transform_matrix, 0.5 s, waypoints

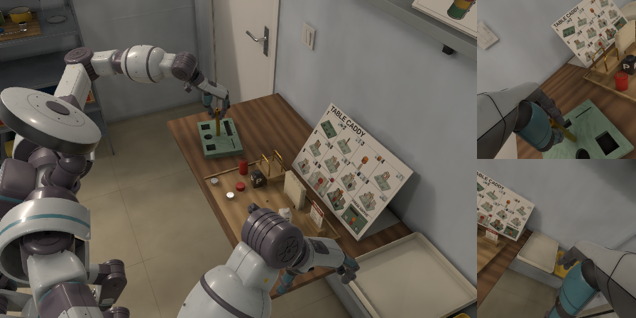R 676 -497 337, 0 0 -100, 100 0 0, 119, tips 21 -13 152, 30 130 154, 6 130 155. L 682 430 139, -1 1 -100, -99 10 1, 6, tips 22 -44 153, 34 -71 155, 9 -70 154. Camera 387 -908 1122, 21 71 -67, 96 -28 0
right matrix: 0.000 1.000 0.000 0.676 1.000 0.000 0.001 -0.497 0.001 0.000 -1.000 0.337; gripper: 0.119; thumb: 0.021 -0.013 0.152; index: 0.030 0.130 0.154; middle: 0.006 0.130 0.155
left matrix: -0.104 -0.995 -0.010 0.682 -0.995 0.104 0.011 0.430 -0.010 0.011 -1.000 0.139; gripper: 0.006; thumb: 0.022 -0.044 0.153; index: 0.034 -0.071 0.155; middle: 0.009 -0.070 0.154

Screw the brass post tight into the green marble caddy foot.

right matrix: 0.000 1.000 0.000 0.675 1.000 0.000 0.000 -0.497 0.000 0.000 -1.000 0.337
left matrix: -0.767 -0.641 -0.001 0.681 -0.641 0.767 -0.001 0.432 0.002 0.000 -1.000 0.139; gripper: 0.000; thumb: 0.023 -0.060 0.148; index: 0.032 -0.059 0.151; middle: 0.008 -0.063 0.151
